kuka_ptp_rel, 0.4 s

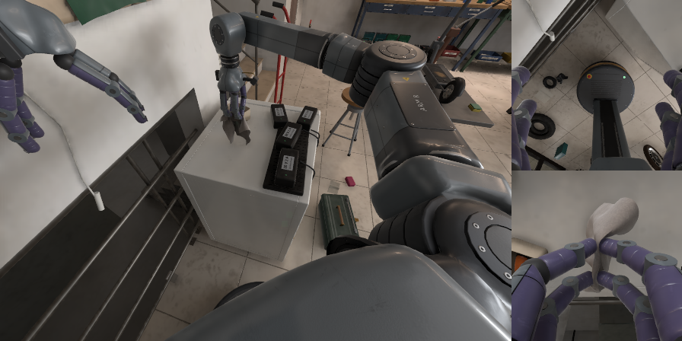R joints 98 45 -96 67 -85 92 67, 718 -268 1009, 0 -1 -100, -71 71 0, 0, tips 22 -8 177, 22 11 177, -22 7 176, -22 -11 176. L joints -26 147 44 96 -42 86 -51, 525 104 1216, 0 0 -100, 0 -100 0, 151, tips 22 88 176, 22 -88 176, -22 -88 176, -22 88 176. Torso joints 610. Head -28 50. Camera 118 -36 1427, 56 -30 -77, -47 -88 0

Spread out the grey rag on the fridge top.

R: PTP_REL {A1 -0.87, A2 0.84, A3 -0.01, A4 5.30, A5 -0.32, A6 -1.24, A7 4.43}
L: PTP_REL {A1 0.05, A2 -0.03, A3 0.00, A4 0.05, A5 0.00, A6 0.00, A7 0.03}
